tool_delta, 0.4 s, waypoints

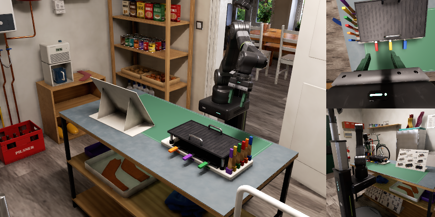R 373 601 1443, -18 97 -17, -70 0 72, 60. Base. Camera 875, 0 40 92, 100 -1 0

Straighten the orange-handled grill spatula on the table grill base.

done
